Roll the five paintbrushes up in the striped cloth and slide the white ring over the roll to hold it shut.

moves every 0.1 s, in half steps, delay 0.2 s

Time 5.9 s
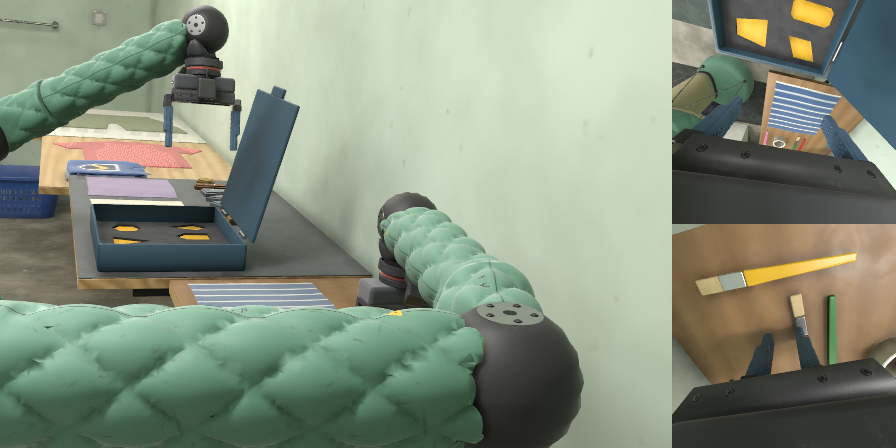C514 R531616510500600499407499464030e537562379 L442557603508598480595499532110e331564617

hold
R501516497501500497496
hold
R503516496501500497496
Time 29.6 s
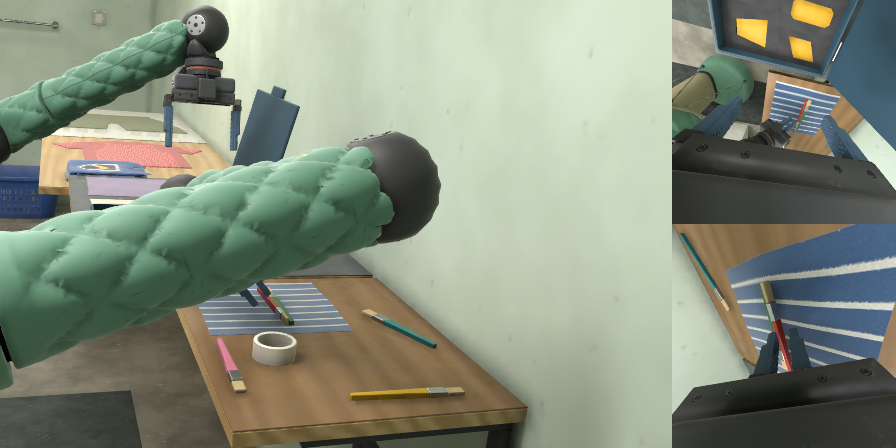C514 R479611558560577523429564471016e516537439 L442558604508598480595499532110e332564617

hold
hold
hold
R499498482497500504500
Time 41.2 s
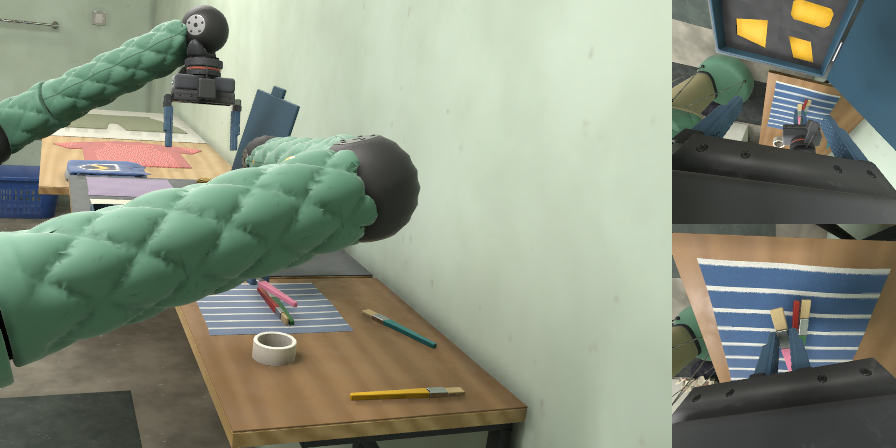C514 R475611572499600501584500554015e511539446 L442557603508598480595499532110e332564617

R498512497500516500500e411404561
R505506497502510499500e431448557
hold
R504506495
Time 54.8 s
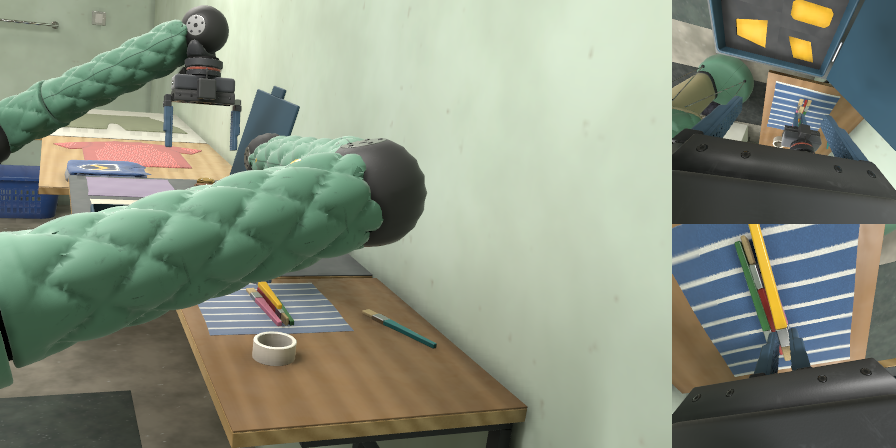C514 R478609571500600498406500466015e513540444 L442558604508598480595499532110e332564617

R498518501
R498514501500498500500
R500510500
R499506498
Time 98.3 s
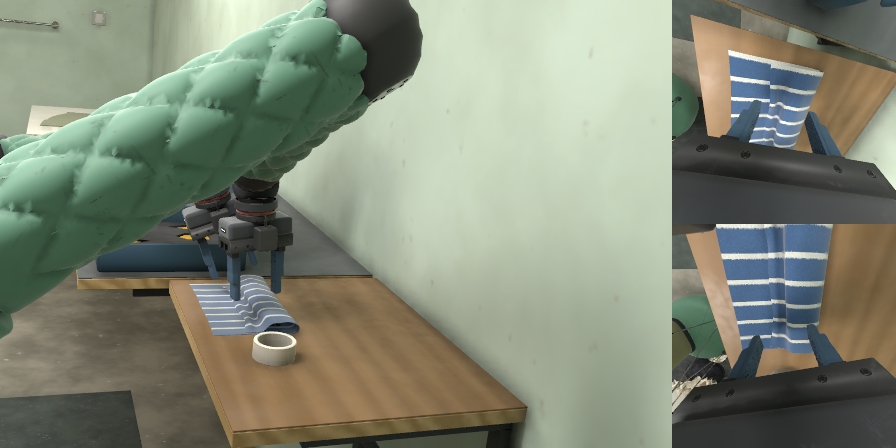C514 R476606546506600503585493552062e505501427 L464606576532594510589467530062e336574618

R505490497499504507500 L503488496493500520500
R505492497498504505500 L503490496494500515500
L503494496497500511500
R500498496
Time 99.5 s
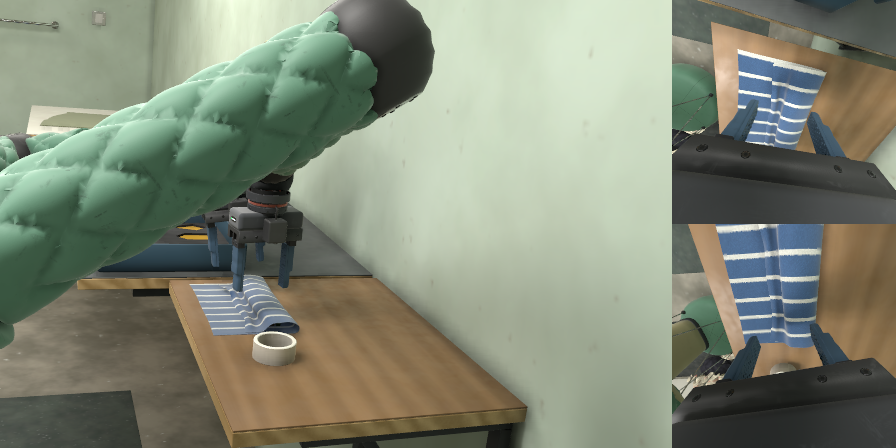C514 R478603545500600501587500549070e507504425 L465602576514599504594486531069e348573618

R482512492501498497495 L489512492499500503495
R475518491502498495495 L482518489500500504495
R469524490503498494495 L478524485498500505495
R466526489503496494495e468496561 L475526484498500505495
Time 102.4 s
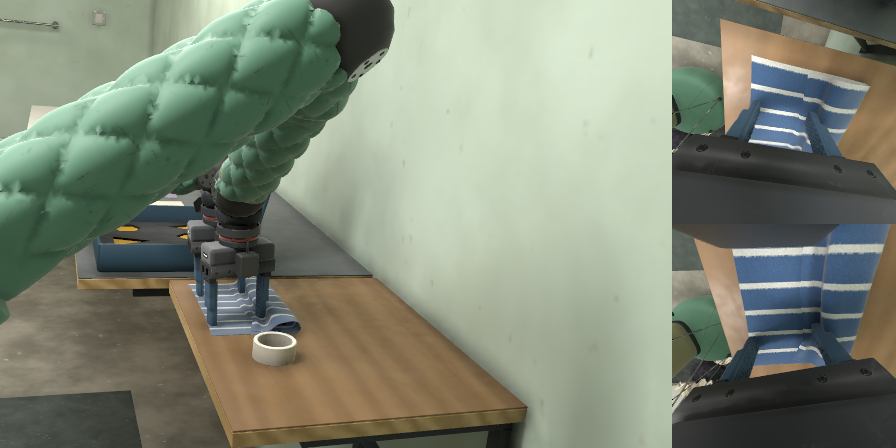C514 R469617544504600503585495552075e498497434 L459617574507600502595492531063e344576618

R509506500501500497497 L505506497
hold
hold
hold
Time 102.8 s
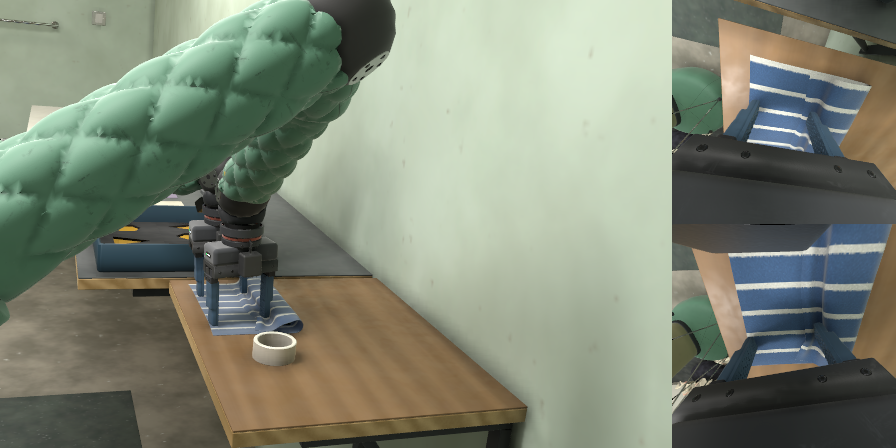C514 R471617544504600502586495552080e499498434 L460617574507600503595493531066e345576618

hold
hold
R503506498503500496507 L503506498499500498504
R504506500503500496512 L506506499499500498508
R507506501503500496500 L508506498
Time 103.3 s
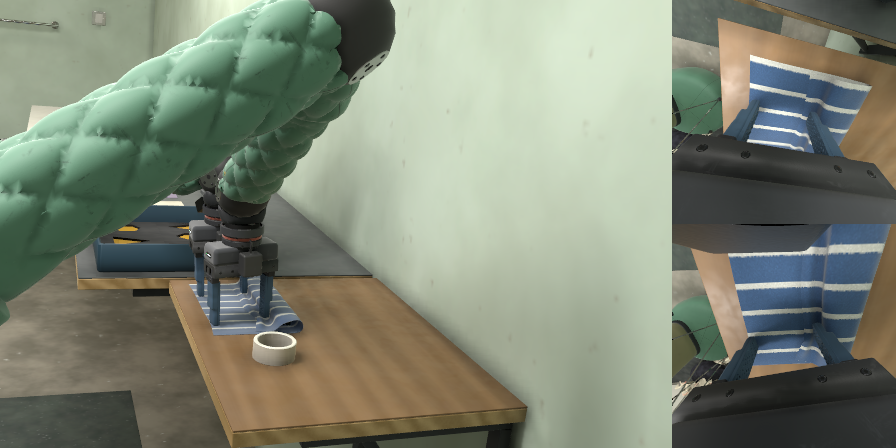C514 R471617544504600503586495552078e499498434 L460617574507600503595493531066e345576618

R507504501502500495500
L504506495
hold
hold
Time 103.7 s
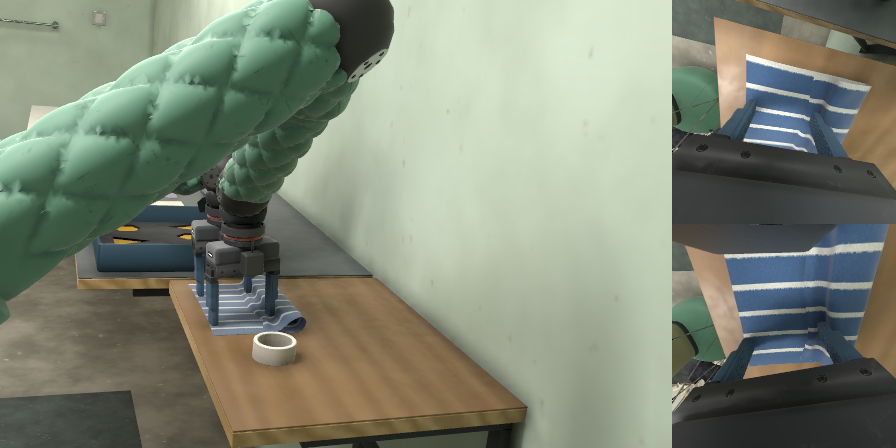C514 R472617545506600503586494551090e498497434 L461617574506600502595493532074e346576618

R503506498 L503506496
hold
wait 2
R499504498503498496497 L503504496503500496496
R498502497503498494505 L500502496502500495500
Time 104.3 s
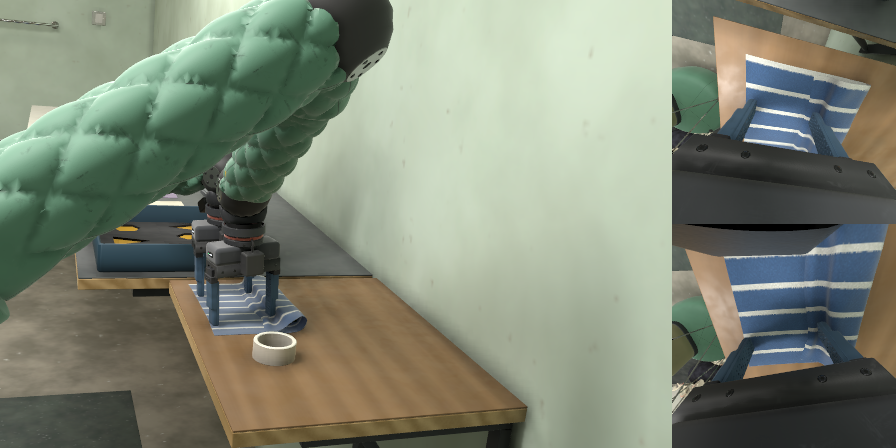C514 R472617545506600503586494551090e498497434 L461617574506600502595493532074e346576618

R495500496503500494500 L496500493502500492495
R493496492503500494505 L493496492504500491495
R491492491501500497505 L491492491
R490488490500500500505 L488488491500500500495
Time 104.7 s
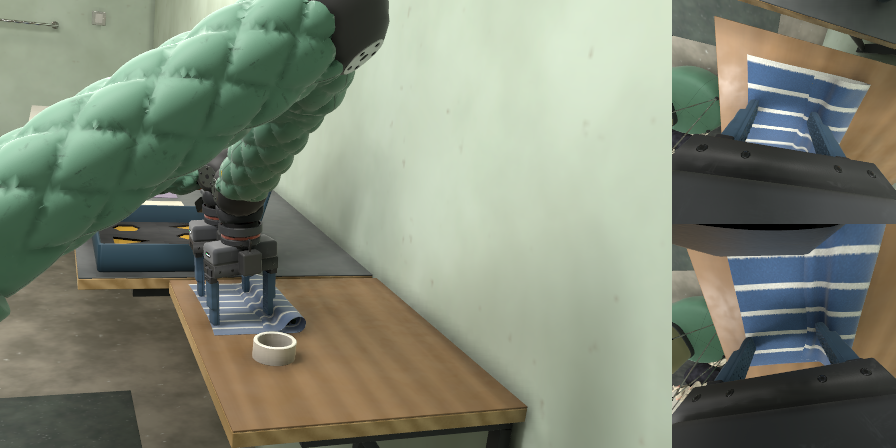C514 R471617545508600504585491552081e497495434 L460616574510599503594490532065e344576618

R490490490498500505505 L490488490497500504500
R487494489498500505505 L489492488497500506495
R486502487497500506505 L489498488498500508500
R484504488498500508505 L488502486498500508495
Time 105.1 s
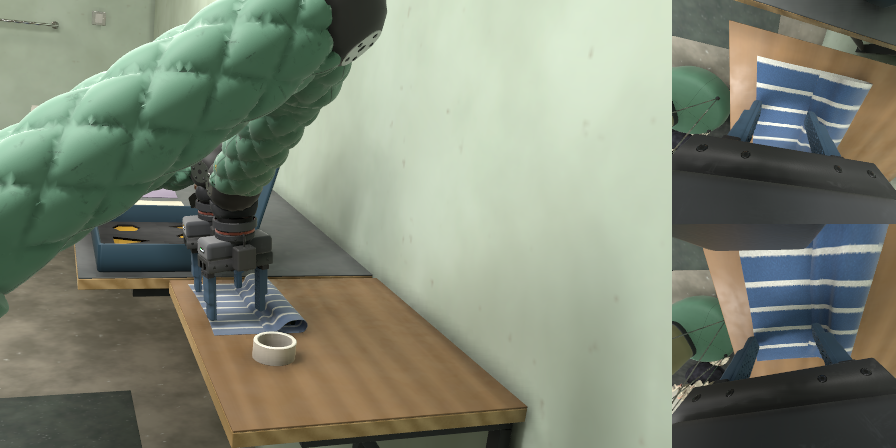C514 R469614543507600504585492552071e496493433 L458614573509600503594490531055e342576618

R482506489498500508505 L488502486497500506500
R484506488498500508505 L488502486497500506495
R487504489498500505505 L489502488498500505500
R490502490499500503505 L493504488498502505495
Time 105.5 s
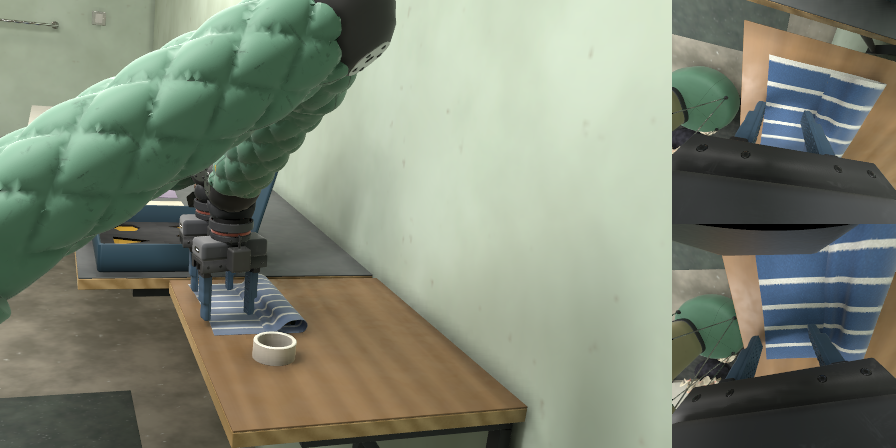C514 R465615541502600502585498552061e498495432 L455614571504600501595496532045e343576618

R493500492499500503505
R498500497500500500505 L500500496501500502495
R501502497500500500505
R499502498500500500505 L500500496500500500495
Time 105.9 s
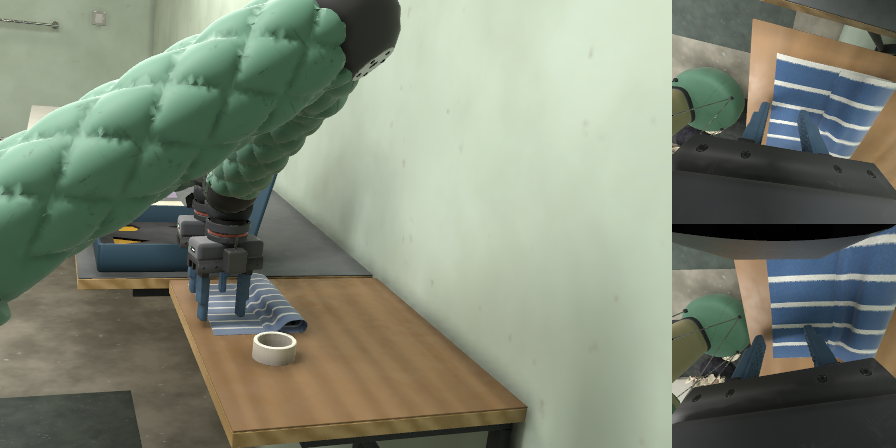C514 R463615540499600501585500552054e500496431 L454615569501600500595499531040e344576618

R501502497500500500505
R500500496500500500505
R500500496500500500505
R500500496500500500505
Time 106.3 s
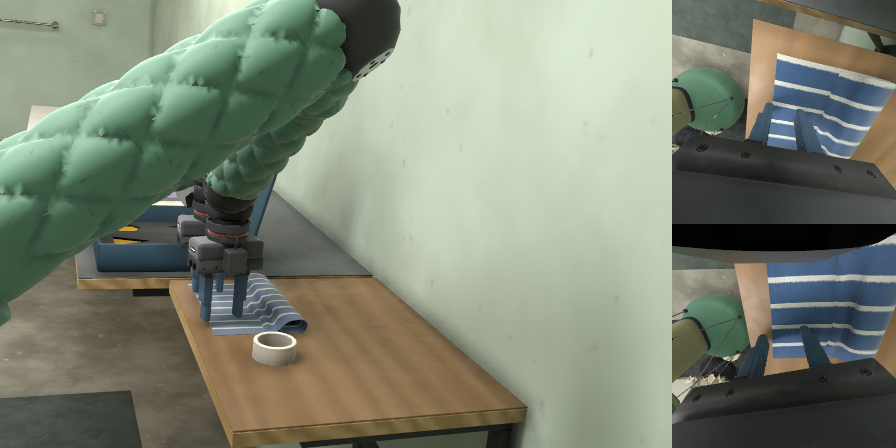C514 R464615540499600501585500552044e500496431 L454615569501600501595499531030e344576618

R500502496500500500505
R500502496500500500505
hold
R501500497
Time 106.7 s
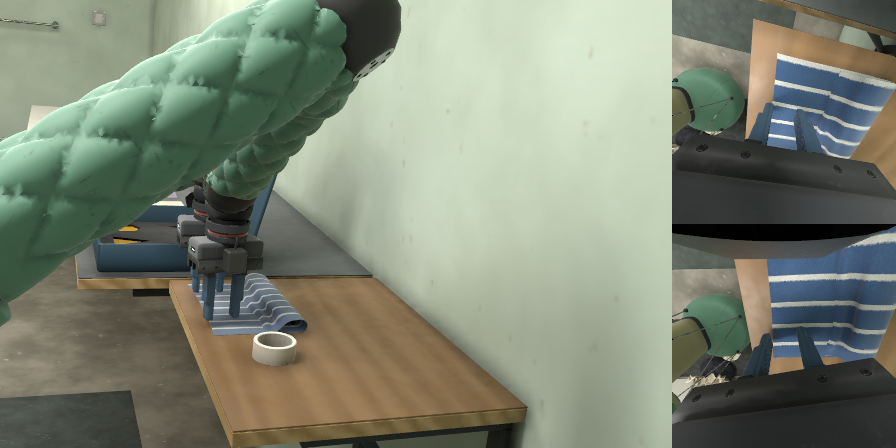C514 R463615540499600501585500552031e500496431 L454615569501600501595499531030e344576618

R501502497 L501502497
R502506499 L501506497
R503510498 L503510496
R503512498502500499503 L503512496
R503512498 L503512496
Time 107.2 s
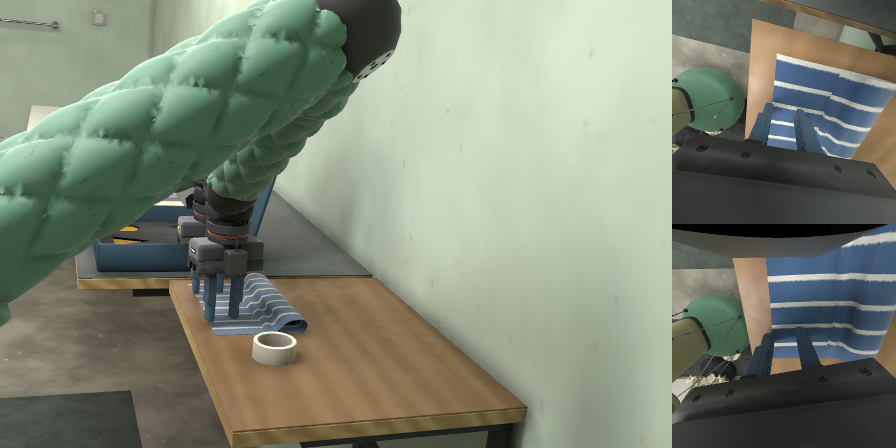C514 R464616540499600501585500552031e500497431 L454615569501600501595499531030e344576618

R501510497 L501508497
R501506497 L501506497
R501504497500500500496
hold
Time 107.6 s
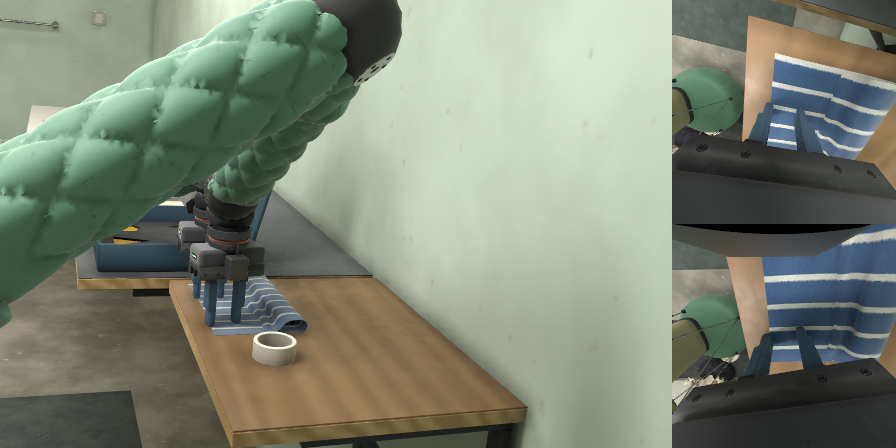C514 R464618540499600502585500552034e500498432 L454617569501600501595499531030e344577618

hold
hold
hold
R501504497500500500496 L501504497500500500496
R503504498
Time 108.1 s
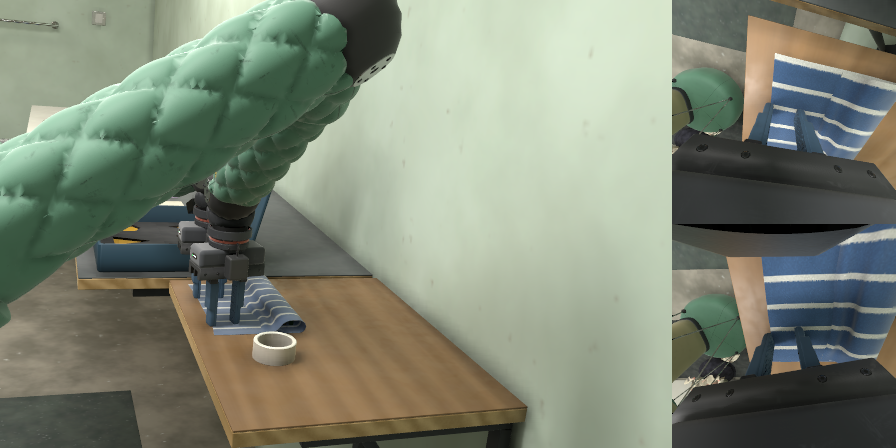C514 R464618540499600501585500552030e500498432 L454617569501600500595499531030e344577618

R503504498500500500496 L503504498500500500495
R503504498 L505504497
R504504500500500500496 L505504497500500500495
L505504497
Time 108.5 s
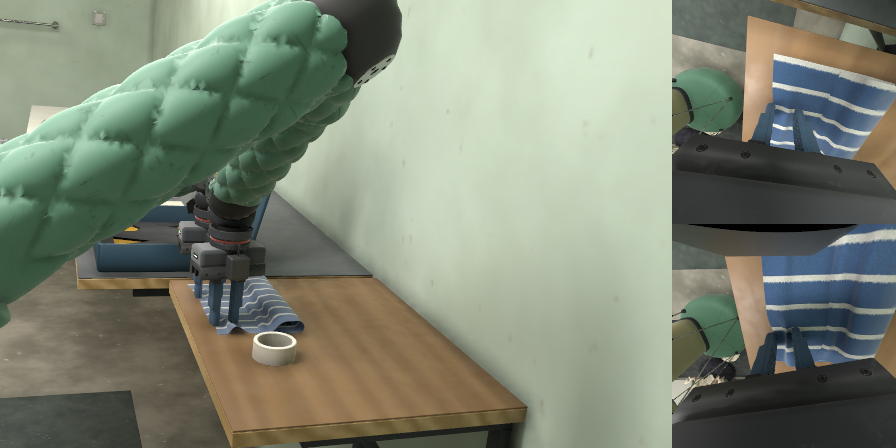C514 R465618540499600501585500552022e500498432 L454617570501600500595499531025e344577618

R503506501500500500496 L505504497500500500495
R503506501 L503504498
R504506500502502499497 L503504498500500500495
R504506500502502499496 L503504498
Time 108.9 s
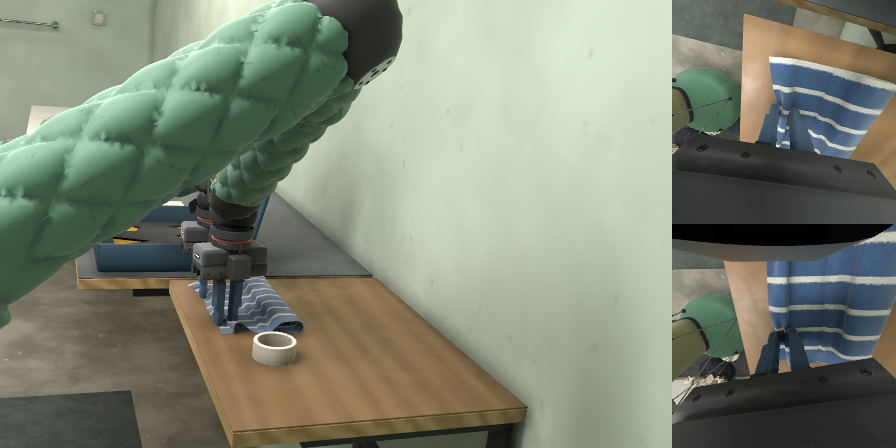C514 R465618541499600501585500552014e500498432 L455617570501600500595499531016e345577618

R504506500500500500497 L505504497500500500497
L505504497
R505506497500500500497 L503504498500500500497
R506506499 L503506498
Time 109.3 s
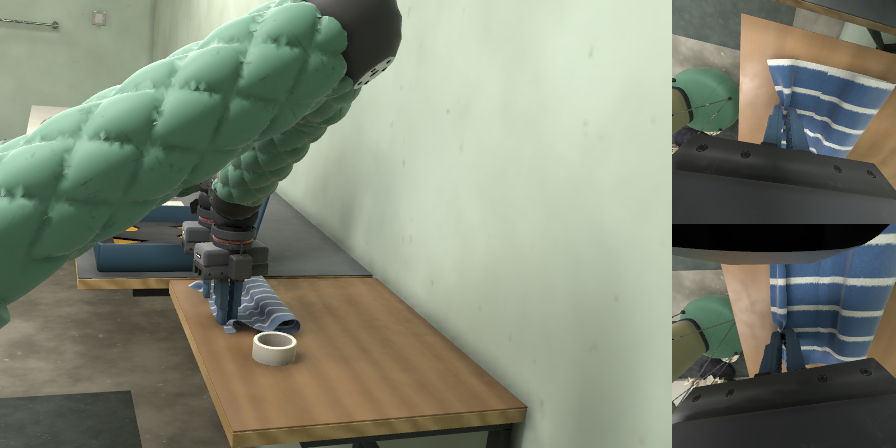C514 R466618541499600501586500552008e500499432 L456617570501600500595499531007e345577618

R503506498500500500497 L503506498
R503506498 L506506499
hold
R501506497500500500505 L501506497502500499505
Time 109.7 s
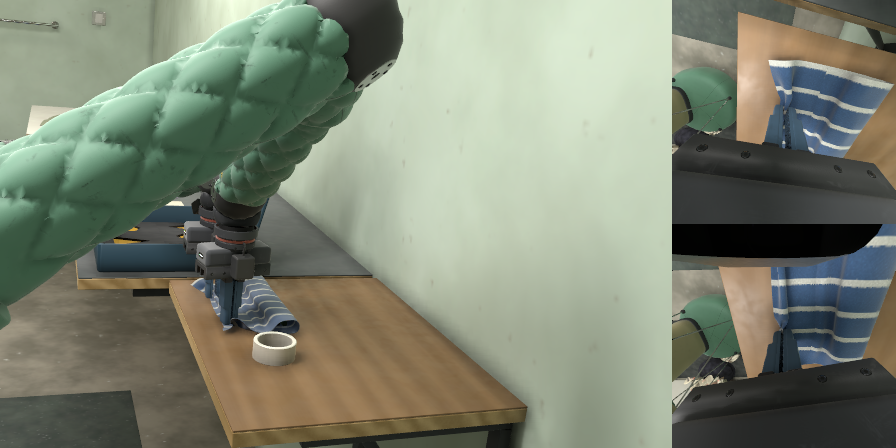C514 R466618542499600501585500552002e501499432 L456617570501600500595499531006e346577618

hold
hold
hold
hold
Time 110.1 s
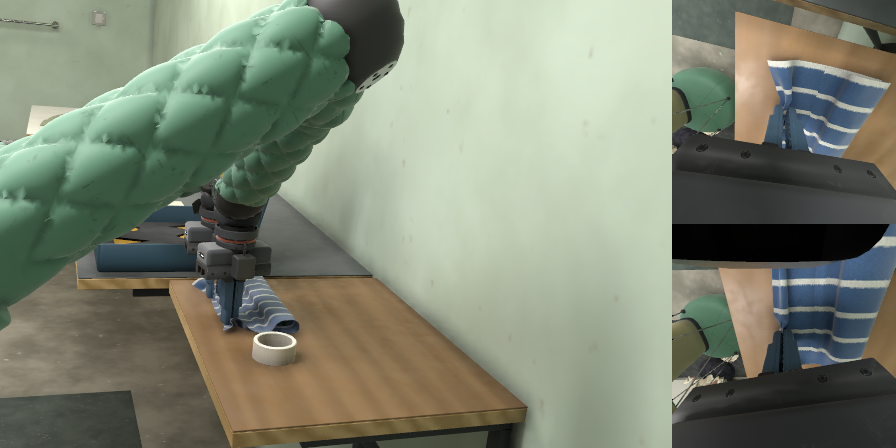C514 R467618542499600501585501552002e501499432 L457617570502600501595498531006e346577618

hold
R501502497 L503502496
R503496496 L503496498
R503486498 L503488498
R502476499 L505478497
R503470498 L508472498
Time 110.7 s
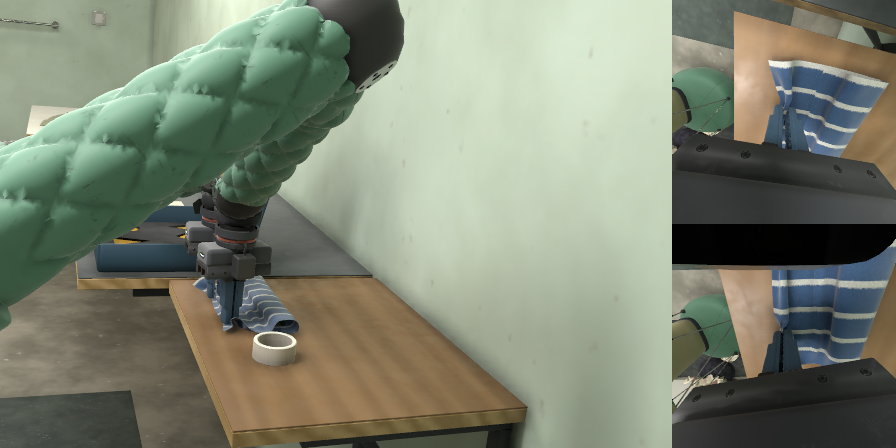C514 R467618542499600501585501552002e501499432 L457617570501600501595498531006e346577618

R507472496500502500500 L509474500499500503500
R511476499 L512478500
R514478504499502503500 L514480501499500503500
R516478505497504504500 L517480502499500503500
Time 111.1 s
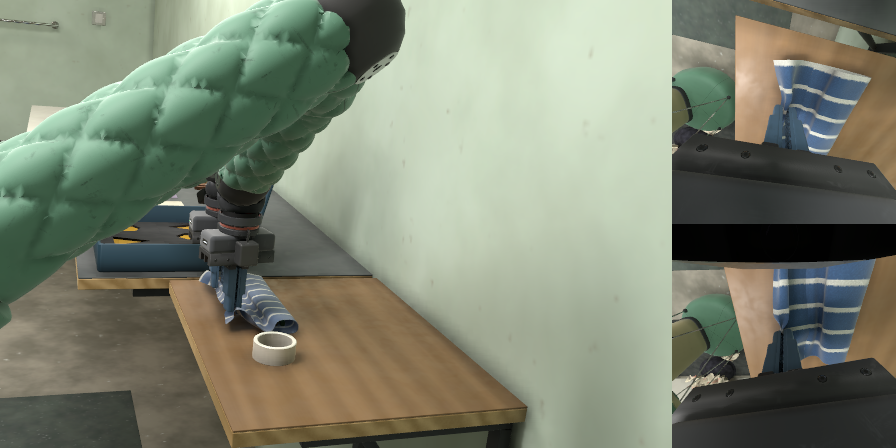C514 R468612542499600501585501552002e501497430 L458613571501600501595499531006e349576618

R518480504497504504500 L517480502498500505500
R518482504498504505500 L517482502498500505500
R519484505498504505500 L517486502498500505500
R521488504498506505500 L521488504498500505500
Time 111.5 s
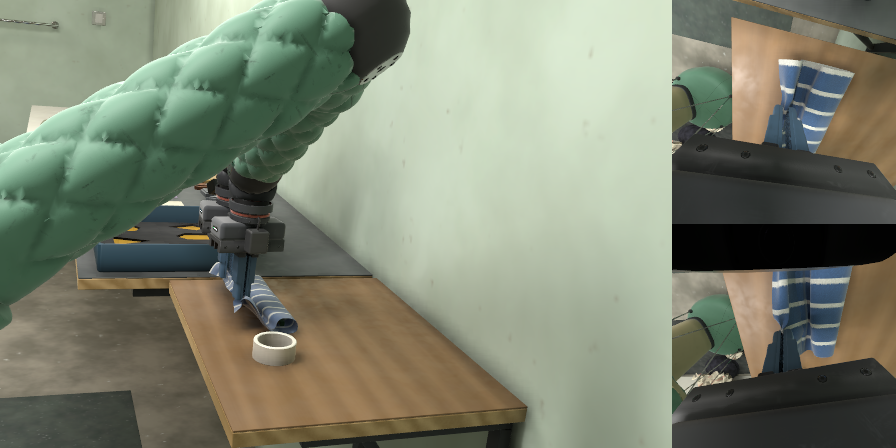C514 R471607543497600500587503550002e502497428 L462608572499600500595501531006e353575618

R522490506498506505500 L519488505498500505500
R524492507497506506500 L519490505497500506500
R524494507497506506500 L521494504498500508500
R524498507497506506500 L522498506498500508500
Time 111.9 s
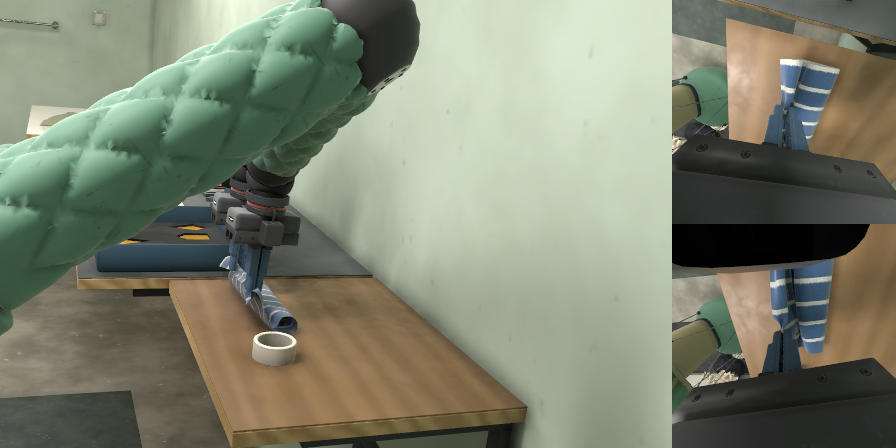C514 R475604545492600499588507547002e504499427 L466605574494600498595506531006e359575618

R524500507497506506500 L523500503498500508500e503502501
R524504505498506508500 L521502504498500508500
R524506505498508508500 L519504505498500508500
R524510505495508507500 L520508503498500508500
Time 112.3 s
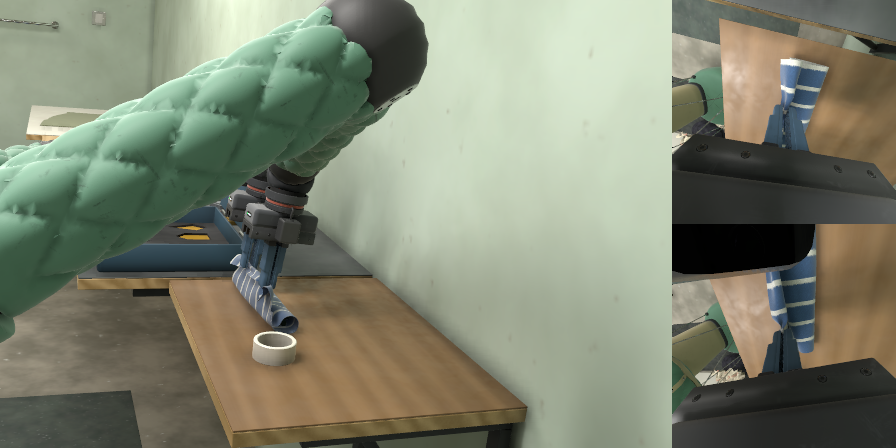C514 R481603547487599496590514542002e506503427 L471604576488599496594513531006e365575618

R521514504495506507500 L518512504498500508500e498500501
R519516505497506506500 L516514505498500508500e500494500
R516518505497506506500e492532551 L515514503498500505500e498496501
R515520503497506506500e493546557 L514518501498500505500e497498499
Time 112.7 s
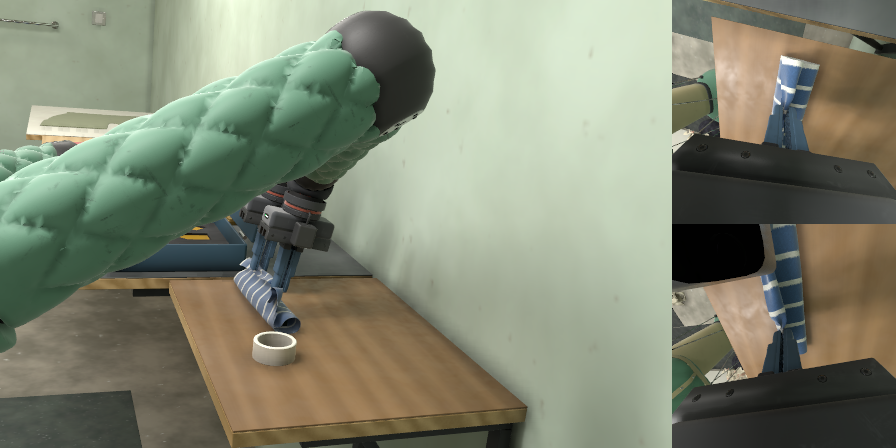C514 R486605549480598494591520537002e509509429 L475606577482598494593519530006e371574617

R512522500497504504500 L513518502498500505500e494500501
R510518501499504503500 L510514501e492500502
R510514501 L508510502e488498502
R507514501 L505508502e488504502
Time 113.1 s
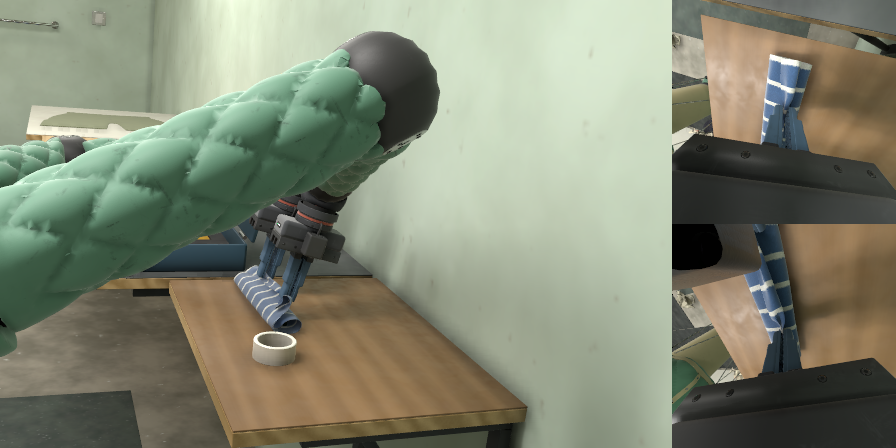C514 R489609550476597493591525533002e511513430 L478609579477597492592524530006e374571617

R504506500 L505500497
R501506497
hold
L501500497
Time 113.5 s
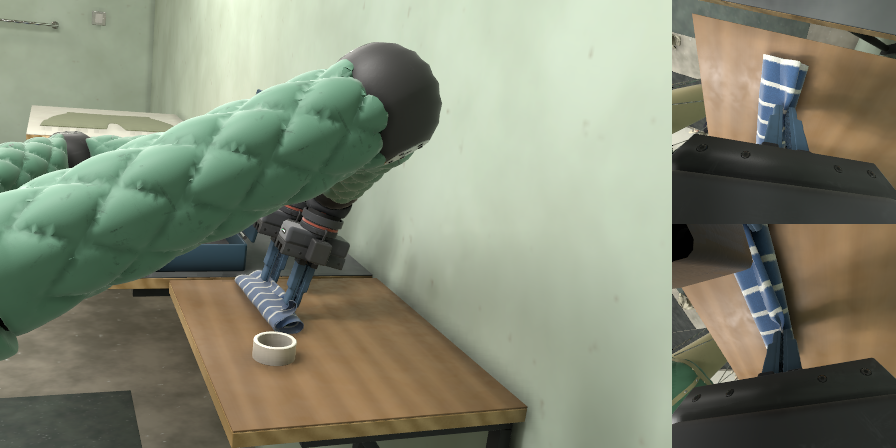C514 R491611551475597493591526532002e511515431 L480611579477597492592524530006e375569617

hold
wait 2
R499500498
hold
hold
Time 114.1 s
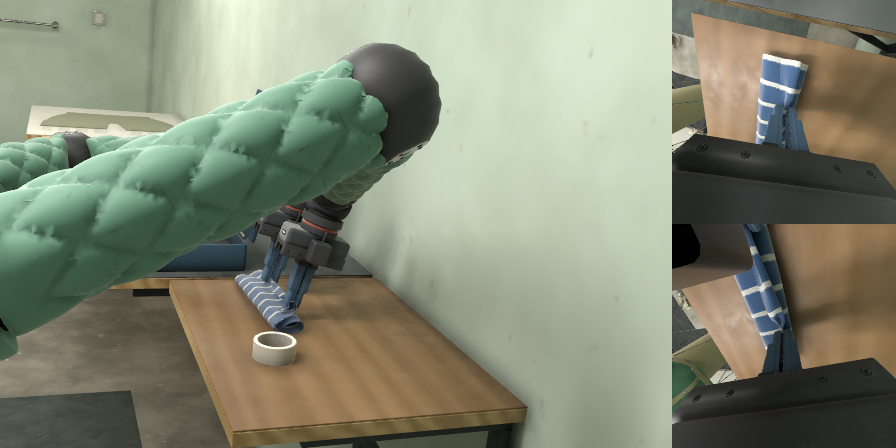C514 R491611551475597493591526532002e511515431 L480611579477597492592524530006e375569617

R501502497
hold
hold
R503500498499500503500 L503500496499500503500
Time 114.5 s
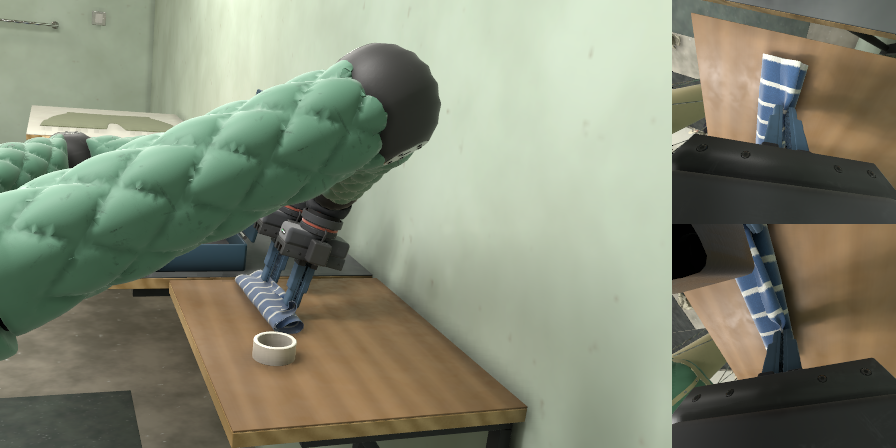C514 R491611552475597493591526532002e511515431 L480611579477597492592524530006e375569617

R504500500497500506500 L505500497497500506500
R506502499498500508500 L506502499498500508500
R506504499498500508500e488536548 L505502502498500508500e500498500
R506500499497500506500e490542552 L504500500498500508500e500490500
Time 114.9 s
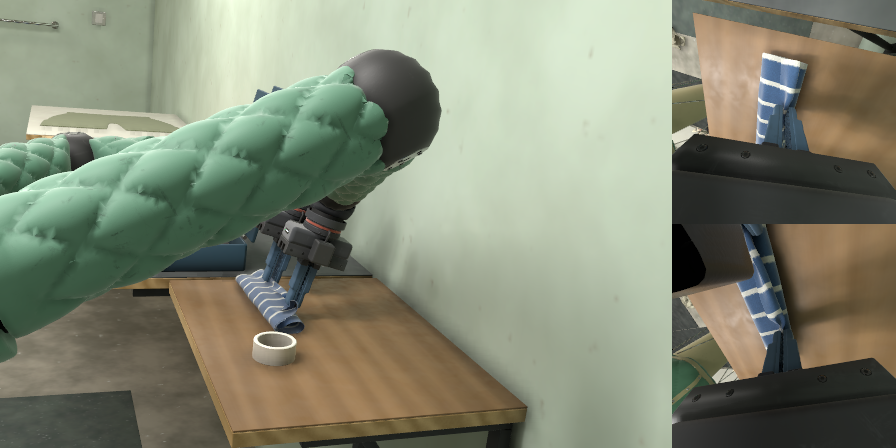C514 R491611552473596492591528532002e512517432 L480611579475596491592527530006e377570616

R504498500497500506500e490544552 L504496500498498505500e500492500
L503498498499498503500e494500501
hold
hold
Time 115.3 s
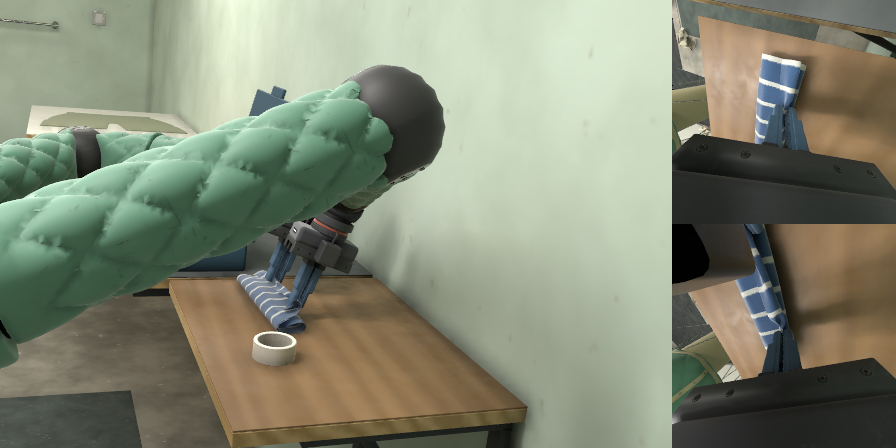C514 R493611552467594490589534531002e513520433 L482611580469595490590533530006e380566616

hold
hold
R506502499500500500514 L505500497500500500514
R511504499500500500519 L509502500500500500515e494498501
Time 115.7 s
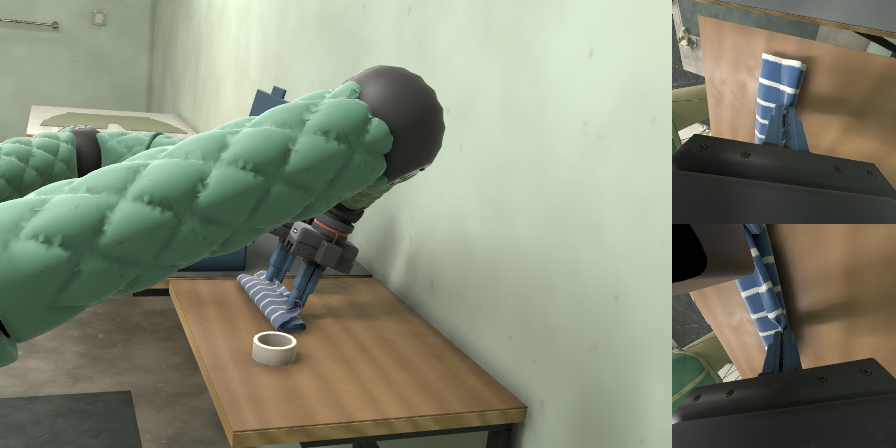C514 R493611552467594490589534531002e513520433 L482611580469594489590533530006e380566616

R512506500 L512504500
R512504500500500500510 L510502501500500500517
R510504501 L509504500
R510504501500500500511 L509502500500500500510
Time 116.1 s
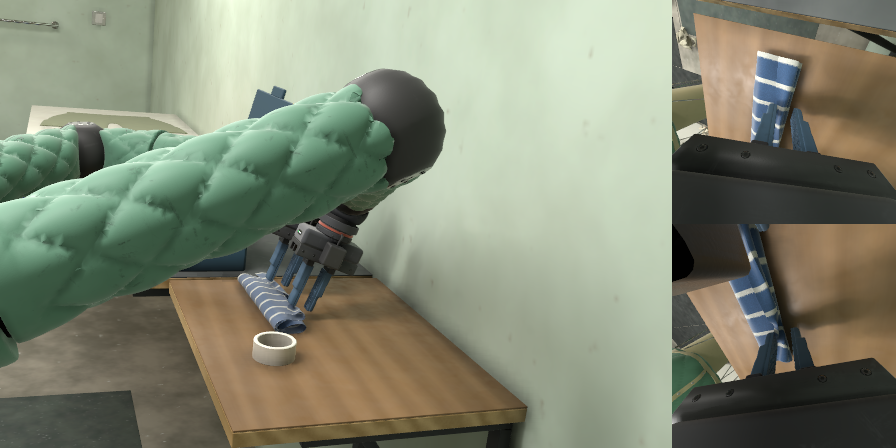C514 R495612553467594490589534531030e513521433 L484611581469594489590533530030e381564615

R510504501 L511502499
R509502500 L509502500
R505502497
L501500497
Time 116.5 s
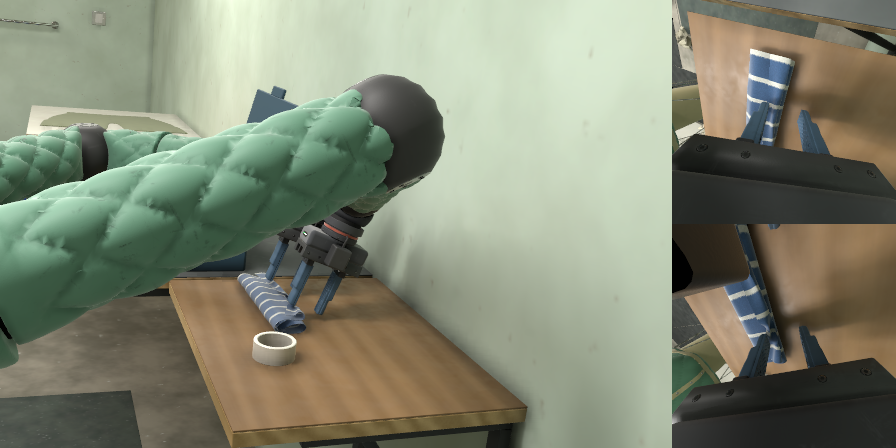C514 R497613554467594490589535531042e513522434 L486612581469594489590533530041e383564615

L501500497
hold
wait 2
R503500498502500499500 L503500496
R506500499503500496500 L505500497501500497500
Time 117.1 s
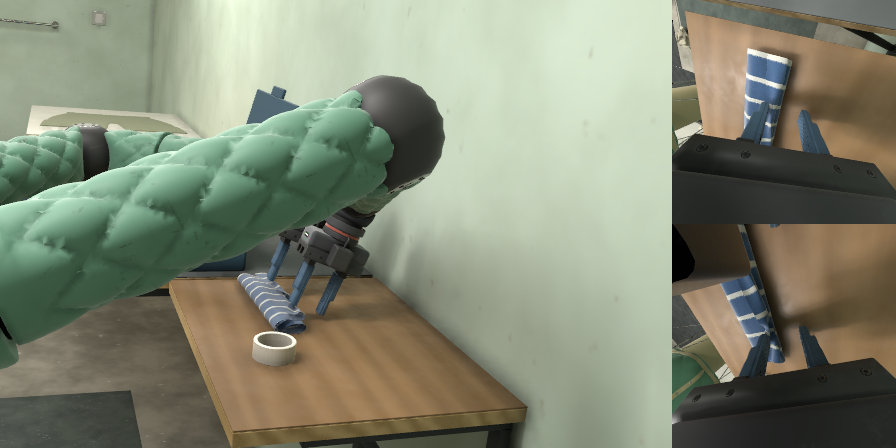C514 R497613554467594490589535531042e513523434 L486612582469594489590533530041e383564615

R509500500 L510498501503500496500
R510500501502500495500 L513498502502500495500
R510500501502500495500 L514500501502500495500
R510498501503500494500 L516500500503500494500
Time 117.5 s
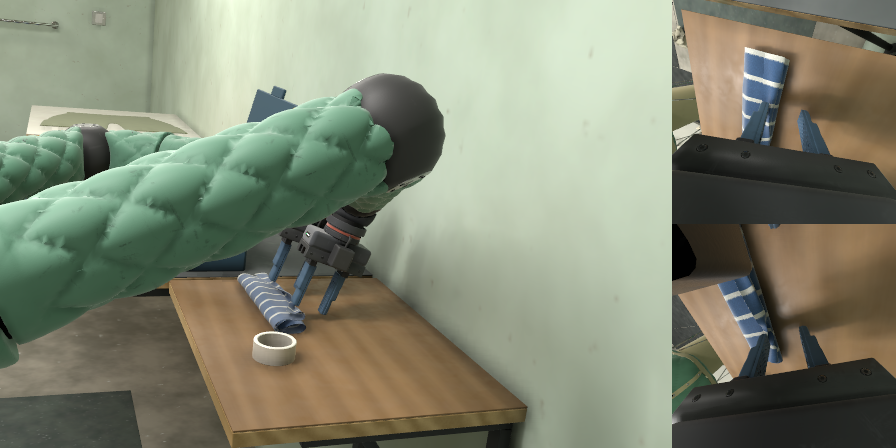C514 R498613554468594491589533531042e513522434 L487612582470595490590532530041e384564615

R514500501504500491500 L516500500504500491500
R516500500503500489500 L517500502503502489500
R514502501505500488500 L517500502505502488500
R514504501505500488500 L517500502505500488500
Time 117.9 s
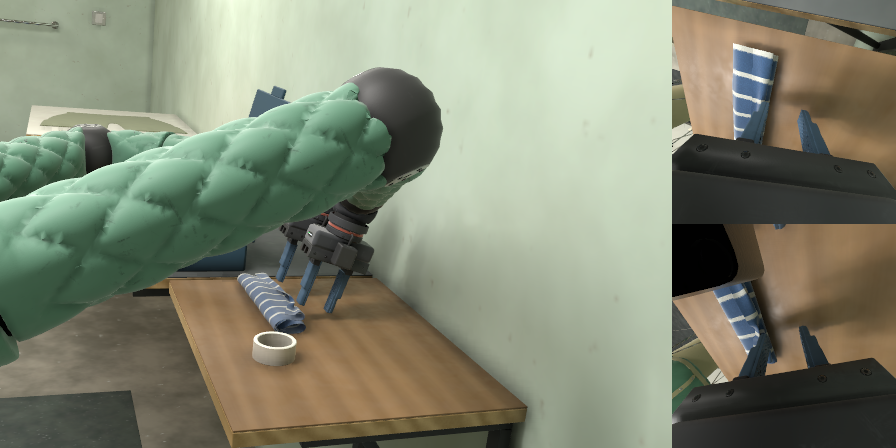C514 R501612555473596493591528532042e512520434 L491612583475596492591526531041e385565614

R512504500503500489500 L514502501504500491500
R510502501502500492500 L510502501502500492500
L506500499
hold
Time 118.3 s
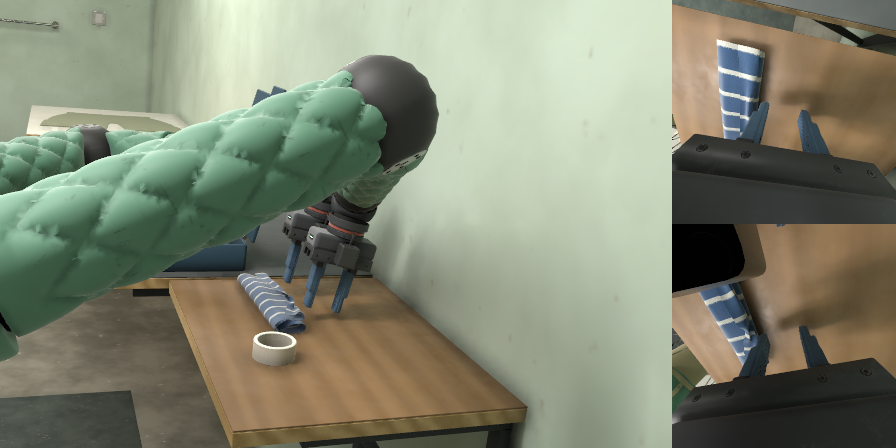C514 R504613556481598495593519532042e511518434 L494612584483598494593518531041e384565615

hold
hold
R495496491501500497495 L494494497502500499495
R491488484502500495500 L488488495501500497500
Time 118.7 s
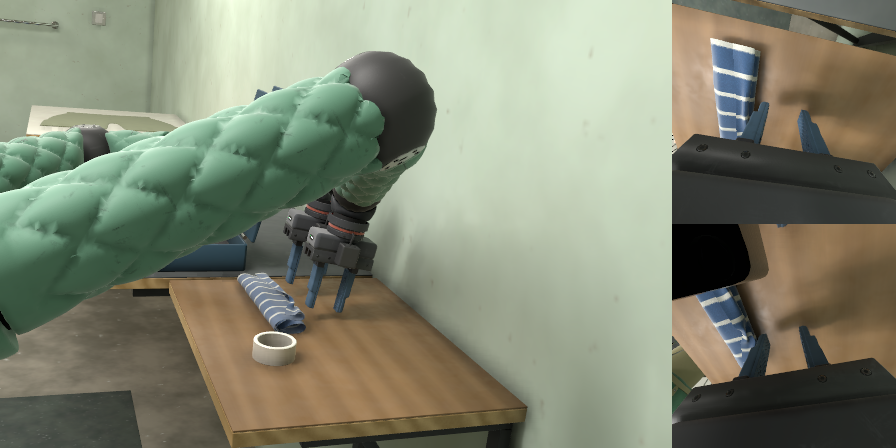C514 R505613556483598496593518533042e511517435 L495612584485599495594516531041e384565615

R483480478503500494500 L480482493502500495500e461500508
R476480474502500492495 L475480491502500492495
R468486476504500491500 L468484488504500491500
R461494480504500491495 L462492482503500489495
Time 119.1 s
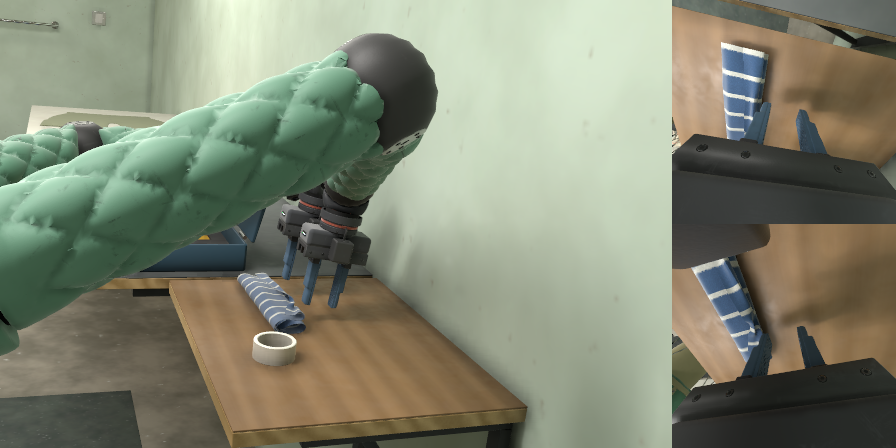C514 R502611554486599497593514533037e510513432 L493610584487599496594514531036e381564615

R457500480503500489500 L458498482503500489500
R455500481503500489495 L455498481504500491495
R458500482504500491500 L455498481504500491500
R464500486502500492495 L458502482502500492495
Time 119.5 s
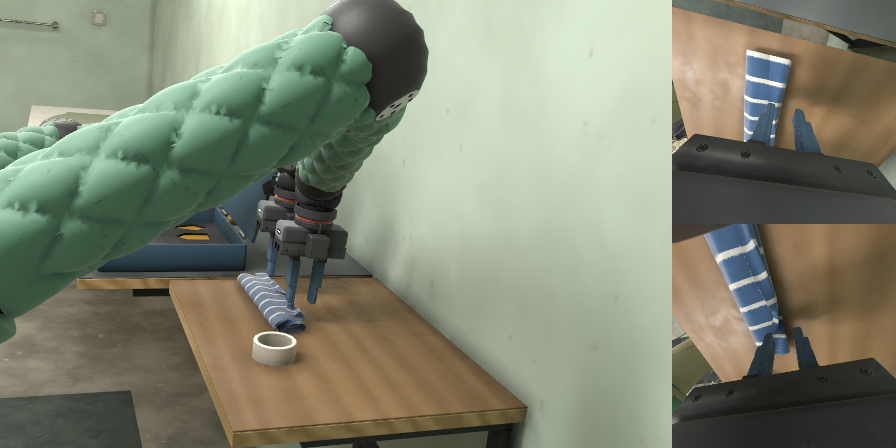C514 R495609550493600499594507533027e506505429 L485608581495600498595505531026e371564617

R473506488502500495500 L470508487501500493500
R484512493503500496495 L483512491500500496495
R494516494501500497500 L494514494
R498514497501500497497 L497514495502500499497
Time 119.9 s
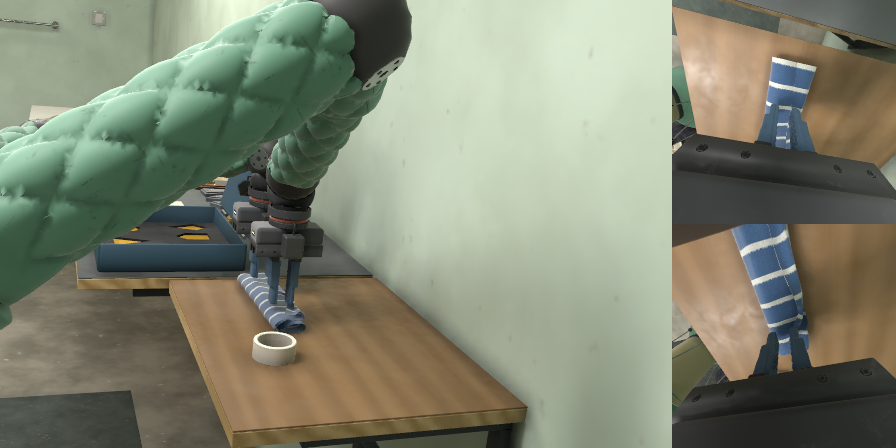C514 R487609548499600501594500533017e502498429 L476608579502600500595498531016e361565618

R498512497 L498512497
R498510497500500500497 L500510496500500500497
R500506496 L503508496
R500504496 L503506496
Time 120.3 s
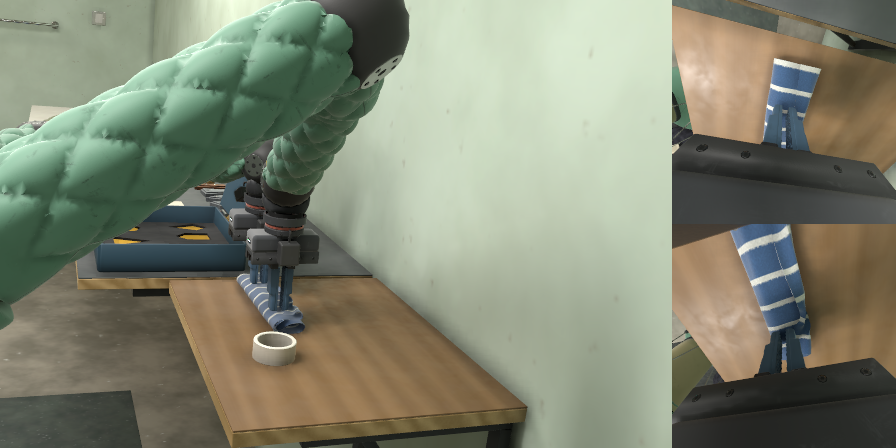C514 R486612547501600502594498533000e501498430 L475612578503600501595497531000e359566618

R501504497
hold
R501502497
hold
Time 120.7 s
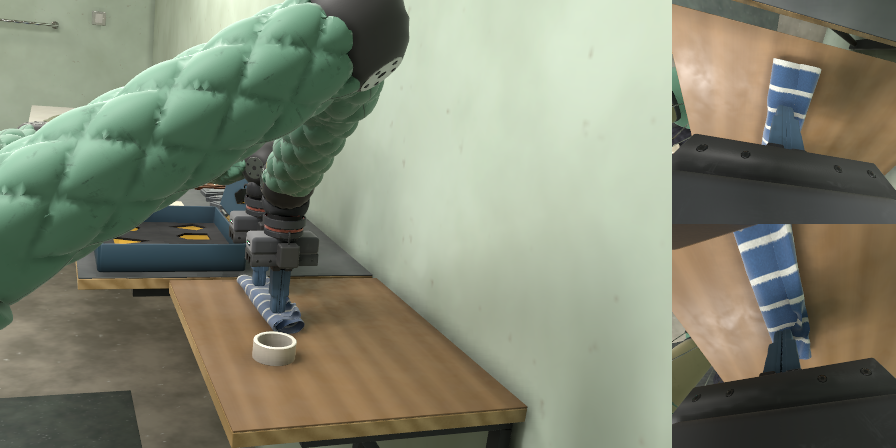C514 R486613547501600502594499533000e502499431 L475612578503600501595497531000e360566618

hold
hold
hold
hold
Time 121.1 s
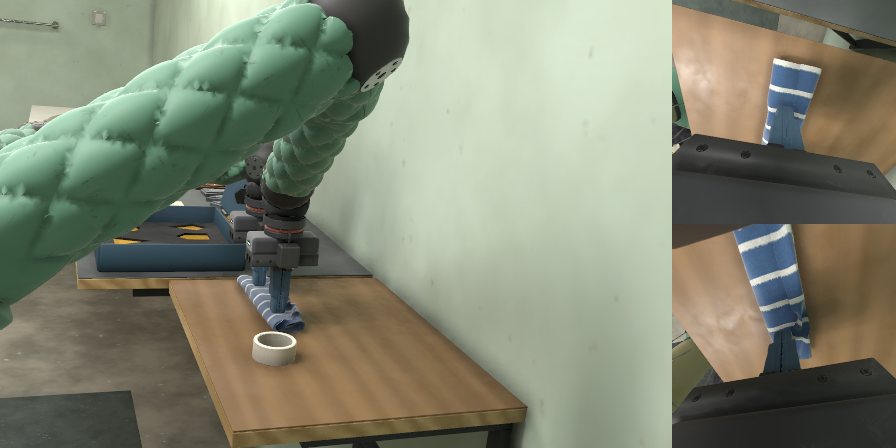C514 R486613547501600502594499533000e502499431 L475612578503600501595497531000e360567618

hold
hold
hold
hold
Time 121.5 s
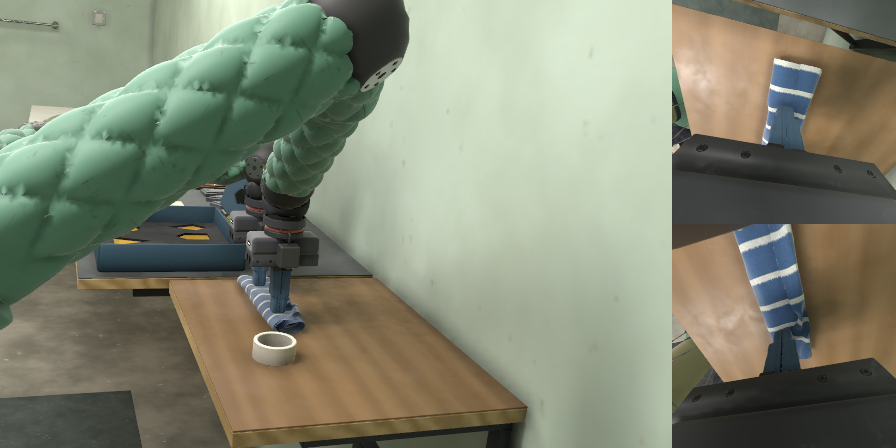C514 R486613547501600502594499533000e502499431 L475612578503600501595497531000e360567618

hold
hold
hold
hold
hold
